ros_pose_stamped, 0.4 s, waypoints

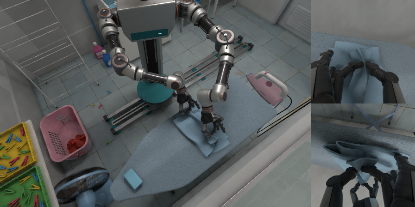R 685 163 925, 60 20 -78, -55 81 -21, 0, tips 0 -16 144, 23 80 144, 0 1 139, -23 78 145. L 851 255 949, 69 8 -72, 34 -91 22, 1, tips 0 12 143, 23 -78 145, 0 -6 141, -23 -78 145. Base. Camera 1125 -37 1913, -48 1 -88, 13 99 -7
right_pose: {position: {x: 0.6848, y: 0.1627, z: 0.9252}, orientation: {x: -0.308, y: 0.891, z: -0.003, w: 0.333}}
right_gripper: {position: 0.0000}
right_thumb: {thumb_x: 0.0000, thumb_y: -0.0164, thumb_z: 0.1443}
right_index: {index_x: 0.0230, index_y: 0.0804, index_z: 0.1437}
right_middle: {middle_x: 0.0000, middle_y: 0.0012, middle_z: 0.1387}
right_ring: {ring_x: -0.0230, ring_y: 0.0775, ring_z: 0.1451}
left_pose: {position: {x: 0.8514, y: 0.2555, z: 0.9491}, orientation: {x: 0.905, y: 0.203, z: 0.373, w: 0.041}}
left_gripper: {position: 0.0007}
left_thumb: {thumb_x: 0.0000, thumb_y: 0.0123, thumb_z: 0.1433}
left_index: {index_x: 0.0230, index_y: -0.0779, index_z: 0.1452}
left_middle: {middle_x: 0.0000, middle_y: -0.0061, middle_z: 0.1412}
left_ring: {ring_x: -0.0230, ring_y: -0.0775, ring_z: 0.1448}
base: {forward: 0.0000, left: 0.0000, turn_left: 0.000}

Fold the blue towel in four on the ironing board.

right_pose: {position: {x: 0.6926, y: 0.1493, z: 0.9229}, orientation: {x: -0.312, y: 0.890, z: -0.008, w: 0.334}}
right_thumb: {thumb_x: 0.0000, thumb_y: 0.0130, thumb_z: 0.1280}
right_index: {index_x: 0.0230, index_y: 0.0783, index_z: 0.1444}
right_middle: {middle_x: 0.0000, middle_y: -0.0254, middle_z: 0.1220}
right_ring: {ring_x: -0.0230, ring_y: 0.0784, ring_z: 0.1452}
left_pose: {position: {x: 0.8550, y: 0.2487, z: 0.9494}, orientation: {x: 0.905, y: 0.203, z: 0.373, w: 0.040}}
left_gripper: {position: 0.0000}
left_thumb: {thumb_x: 0.0000, thumb_y: -0.0144, thumb_z: 0.1280}
left_index: {index_x: 0.0230, index_y: -0.0780, index_z: 0.1445}
left_middle: {middle_x: 0.0000, middle_y: 0.0252, middle_z: 0.1208}
left_ring: {ring_x: -0.0230, ring_y: -0.0778, ring_z: 0.1449}
base: {forward: 0.0001, left: -0.0001, turn_left: 0.000}
